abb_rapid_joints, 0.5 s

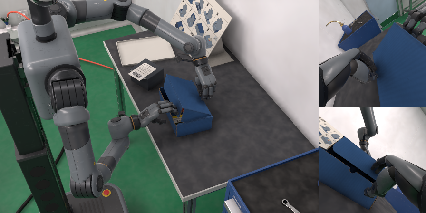R joints -6 34 -58 102 -92 -61 115, 445 -65 89, 83 0 -56, 56 0 83, 62, tips 17 8 124, 27 87 124, 6 85 125, -16 86 121. L joints 73 34 -81 72 111 -45 -41, 618 -19 102, -5 -2 -100, -17 98 -1, 6, tips 17 -36 124, 24 -58 125, 6 -58 125, -13 -40 67. Torso joints 764. Base. Camera 51 -1138 1271, 22 67 -70, 94 -33 -2
T_ROB_R: MoveAbsJ [-5.7,33.9,-58.1,101.5,-92.2,-60.6,115.1], vmax, fine, tool0;
T_ROB_R: g_MoveTo 61.9;
T_ROB_R: Set_thumb [17.0,7.5,123.7];
T_ROB_R: Set_index [27.2,86.7,124.2];
T_ROB_R: Set_middle [5.6,85.0,124.7];
T_ROB_R: Set_ring [-16.1,85.8,120.7];
T_ROB_L: MoveAbsJ [73.3,33.6,-81.1,71.5,110.6,-44.8,-40.6], vmax, fine, tool0;
T_ROB_L: g_MoveTo 5.7;
T_ROB_L: Set_thumb [16.9,-35.5,123.9];
T_ROB_L: Set_index [24.4,-57.7,124.7];
T_ROB_L: Set_middle [5.6,-57.8,124.7];
T_ROB_L: Set_ring [-13.1,-40.2,66.8];
Set_torso [764.0];
Set_base [0.0,0.0,0.0];

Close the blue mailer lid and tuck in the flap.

T_ROB_R: MoveAbsJ [-5.5,33.1,-59.3,97.1,-94.0,-61.6,119.0], vmax, fine, tool0;
T_ROB_R: g_MoveTo 61.3;
T_ROB_R: Set_thumb [17.1,7.6,123.7];
T_ROB_R: Set_index [27.2,85.6,125.2];
T_ROB_R: Set_middle [5.6,86.0,124.7];
T_ROB_R: Set_ring [-16.3,85.9,120.7];
T_ROB_L: MoveAbsJ [72.8,33.2,-81.5,71.4,110.3,-44.5,-40.6], vmax, fine, tool0;
T_ROB_L: g_MoveTo 8.0;
T_ROB_L: Set_thumb [17.0,-36.3,123.7];
T_ROB_L: Set_index [24.5,-62.7,125.6];
T_ROB_L: Set_middle [5.6,-58.2,124.6];
Set_base [0.0,0.1,0.0];
